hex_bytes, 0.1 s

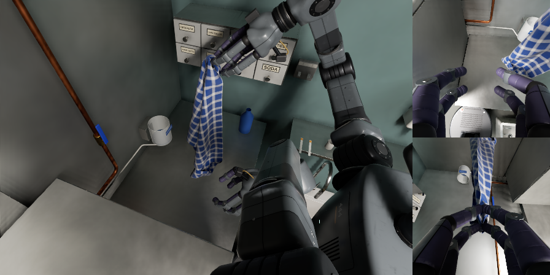R 49 329 547, -69 71 16, -22 0 -97, 0, tips 22 -5 177, 22 8 178, -22 9 176, -22 -10 177. L 73 684 317, -63 76 19, 30 0 96, 60, tips 22 39 176, 22 -40 176, -22 -39 176, -22 39 176. Camera 1078, 1 77 64, 100 -1 0

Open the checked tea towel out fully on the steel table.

800800800800800800FFC80080080080080080080080080080080080076383489177A84088C9A1800800800800800800800800800800800800
